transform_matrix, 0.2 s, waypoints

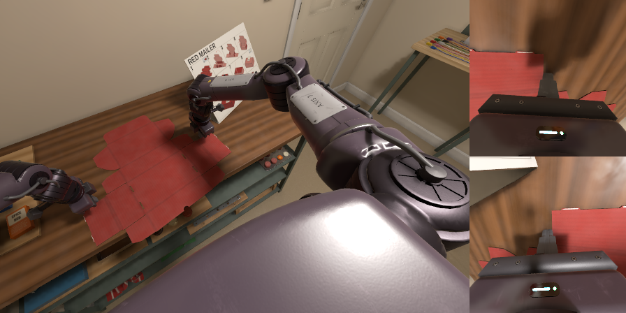R 660 -225 874, 25 3 -97, -96 -12 -25, 0. L 602 241 874, 25 3 -97, 96 12 25, 0. Base. Head -34 56. Camera 118 -39 1519, 46 -31 -83, -56 -83 0
right matrix: 0.122 -0.962 0.245 0.660 -0.993 -0.117 0.032 -0.225 -0.002 -0.247 -0.969 0.874; gripper: 0.000
left matrix: -0.126 0.960 0.251 0.602 0.992 0.123 0.028 0.241 -0.004 0.253 -0.967 0.874; gripper: 0.000
base: 0.000 0.000 0.000
head: -0.592 0.973

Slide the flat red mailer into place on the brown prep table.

right matrix: 0.132 -0.963 0.237 0.627 -0.991 -0.127 0.034 -0.228 -0.003 -0.239 -0.971 0.872
left matrix: -0.136 0.960 0.244 0.583 0.991 0.133 0.029 0.239 -0.004 0.245 -0.969 0.872
base: 0.000 -0.001 -0.001
